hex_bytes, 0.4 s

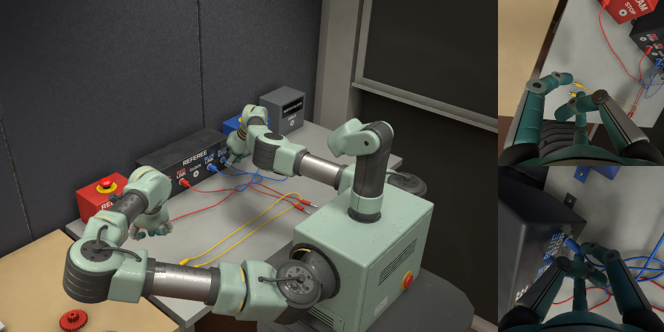R -62 974 1608, -36 87 33, 63 49 -60, 17, tips 0 28 103, 7 3 148, -12 3 148. L -249 861 1084, -15 87 48, -25 -50 83, 33, tips 0 -29 102, 20 -11 147, -19 -11 147. Base. Camera 1027, 0 53 85, 100 -1 0

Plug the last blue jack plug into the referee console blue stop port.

7F87B8817800800800E378008007E78798D084C8008008008007FE7FE800800800C45800800800800800800800800800800800800
